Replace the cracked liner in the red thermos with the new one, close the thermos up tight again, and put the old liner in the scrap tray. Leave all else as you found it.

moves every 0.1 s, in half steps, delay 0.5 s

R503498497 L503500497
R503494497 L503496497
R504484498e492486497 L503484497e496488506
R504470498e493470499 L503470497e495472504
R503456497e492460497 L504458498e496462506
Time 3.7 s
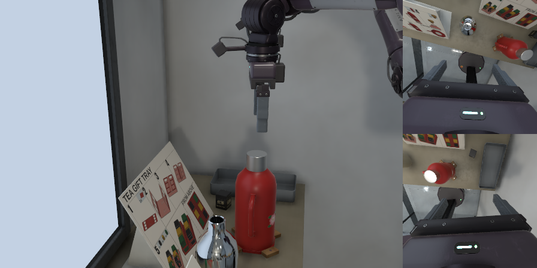C519 R549570586499600501508499600110e625503573 L527571465500600500507500600110e586505416

R505446496e490456491 L505448498e500458511
R503448497e490456491 L503448497e501458513
R503456497e490460498 L503456497e497462508
R501458497e490460498 L503458497e496462506
R501458497e492460497 L503460497e496462506
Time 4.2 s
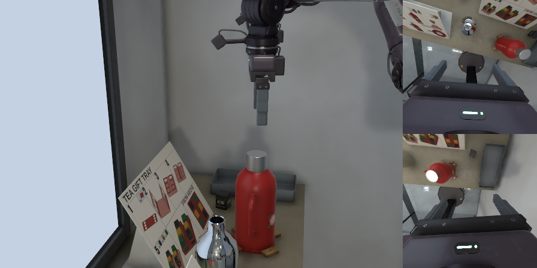C519 R549566586499600501508499600110e625500573 L527566465500600500507500600110e586501416

R503458497e492460497 L503460497e497462508
R505458496e493460499 L504458498e497462508
R505456498e493460499 L504458498e496460506
R504456498e491460500 L503458497e496462506
R503464497e492462501 L503464497e495464502
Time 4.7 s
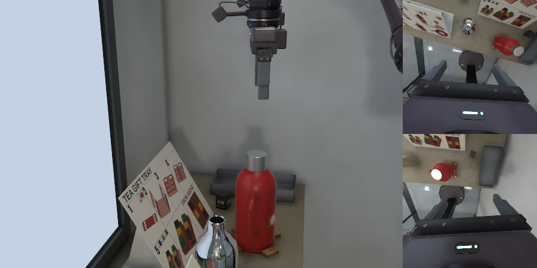C519 R549552586499600501508499600110e625488572 L527553465500600500507500600110e587489417

R503476497e494470505 L503476497e490470498
hold
hold
hold
R503496497
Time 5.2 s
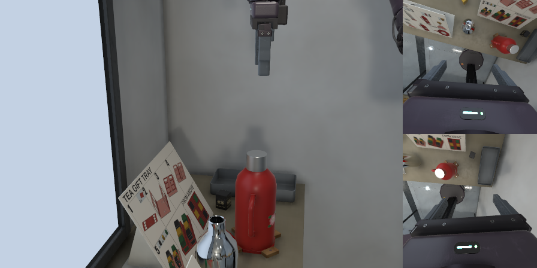C519 R549541586499600501508499600110e625476572 L527541465500600500507500600110e587478417

hold
hold
R504498500
R507496506501502502500
R512496512499506503500
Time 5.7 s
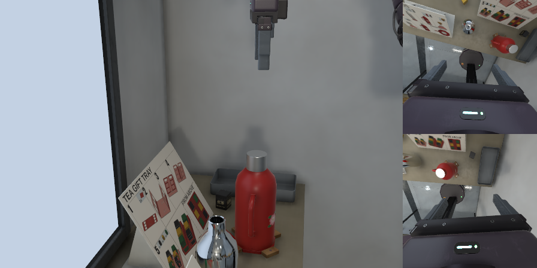C519 R549539586499600501508499600110e625472574 L527540465500600500507500600110e586474416

R518496520497508503500
R523496527498510505500
R528496533498512505500e524506514
R532498538496514506500e526506515
R535502539494516507500e531512521
R538506542493518508500e536518526
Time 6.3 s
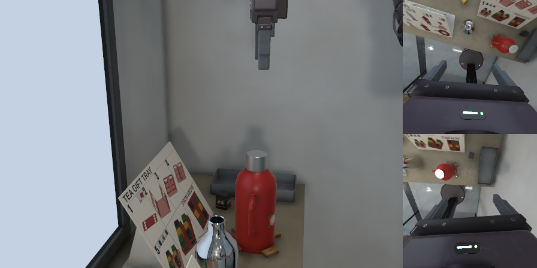C519 R551539588498600501511500599110e627473575 L527540465500600500507500600110e586474416

R541514543492518506500e538524527
R545522541490518507500e540528530
R545528537488518508500
R542536530485518507500
R538546522485516507500
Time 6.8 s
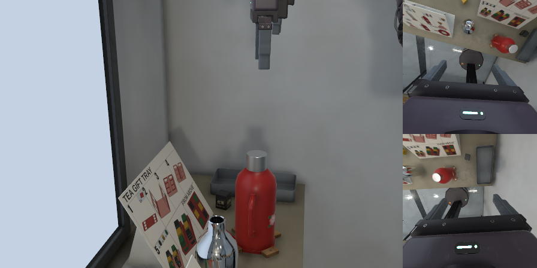C519 R558540599492600497523505597110e636475580 L527539465500600500507500600110e586474416

R533554514483514506500
R525560502480512505500
R517566488480510505500 L503500497
R506572473478506505500
R496578456477500503500e501576532
